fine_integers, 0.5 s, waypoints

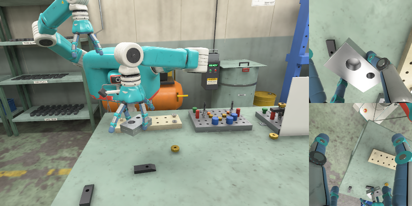R 353 40 322, 0 0 -100, 0 100 0, 126, tips 0 -73 123, 72 0 123, 0 72 123, -72 0 123. L 526 335 122, 1 0 -100, -28 -96 0, 51, tips 0 23 130, 95 0 109, 0 -41 130, -97 0 107. Base. Camera 1004 600 395, -87 -35 -36, -36 93 -4
35295,3971,32202,-1,-31391,-1,12610,0,-7255,12322,7238,0,12328,0,7237,12328,-7237,0,12328,52564,33490,12218,-31067,4486,-76,5113,0,2334,12993,9516,0,10856,0,-4118,13047,-9698,0,10721,0,0,0

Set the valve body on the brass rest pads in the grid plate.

35262,3950,32165,-1,-31408,0,12610,0,-7253,12323,7235,0,12329,0,7235,12329,-7235,0,12329,45051,41812,13810,-31074,-4816,-17,3661,0,1288,12708,9790,0,10590,0,-2484,12891,-9791,0,10631,-3,2,-1
